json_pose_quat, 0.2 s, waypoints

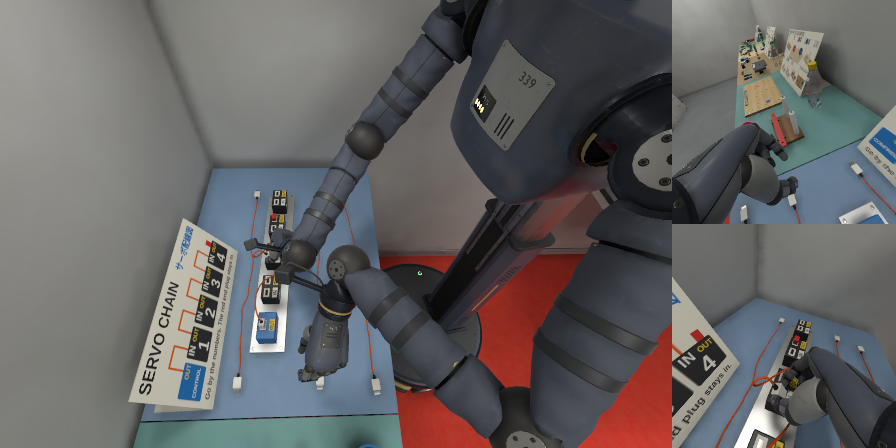R 535 -103 798, 42 -8 -91, -19 -98 0, 4, tips 17 34 124, 16 61 125, 7 45 63, -10 43 56, -22 42 51. L 489 220 922, 35 -7 -93, -19 -98 0, 14, tips 15 -26 125, 15 -68 126, 7 -43 74, -10 -40 66, -22 -39 59. Base. Camera 471 370 1560, -15 -57 -81, -98 22 2
{"right": {"position": [0.535, -0.103, 0.798], "rotation": [0.020, 0.972, -0.093, 0.216], "gripper": 0.004, "thumb": [0.017, 0.034, 0.124], "index": [0.016, 0.061, 0.125], "middle": [0.007, 0.045, 0.063], "ring": [-0.010, 0.043, 0.056], "little": [-0.022, 0.042, 0.051]}, "left": {"position": [0.489, 0.220, 0.922], "rotation": [0.017, 0.979, -0.091, 0.182], "gripper": 0.014, "thumb": [0.015, -0.026, 0.125], "index": [0.015, -0.068, 0.126], "middle": [0.007, -0.043, 0.074], "ring": [-0.010, -0.040, 0.066], "little": [-0.022, -0.039, 0.059]}, "base": [0.000, 0.000, 0.000]}

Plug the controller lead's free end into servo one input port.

{"right": {"position": [0.531, -0.103, 0.784], "rotation": [0.018, 0.973, -0.094, 0.208], "gripper": 0.000, "thumb": [0.018, 0.063, 0.111], "index": [0.021, 0.032, 0.112], "middle": [0.007, 0.045, 0.062], "ring": [-0.010, 0.044, 0.056], "little": [-0.021, 0.042, 0.051]}, "left": {"rotation": [0.016, 0.979, -0.091, 0.181], "index": [0.015, -0.067, 0.125], "ring": [-0.010, -0.040, 0.065]}}
